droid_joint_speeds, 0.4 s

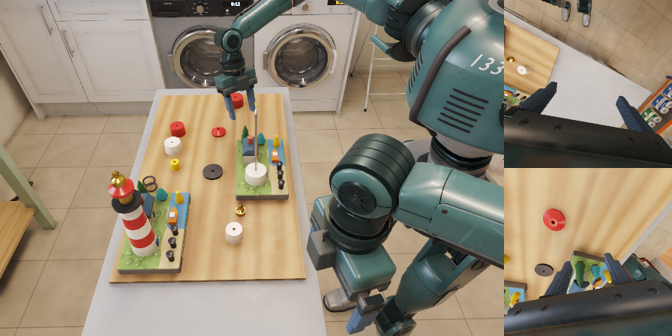R joints 87 77 -107 95 104 -71 -96, 389 -405 960, -10 25 -96, -94 -33 1, 60. L joints 124 53 -117 111 -71 84 -128, 420 240 1149, 0 0 -100, 0 100 0, 110. Torso joints 501. Base. Camera 582 422 1595, -18 -67 -72, -96 27 -1

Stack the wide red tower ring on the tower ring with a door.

[-0.22, 0.15, -0.02, -0.82, 0.79, -0.02, -0.55, 0.37, -0.01, 0.00, -0.01, 0.01, -0.01, -0.02, 0.01, 0.00, 0.008, 0.000, 0.000, 0.000]
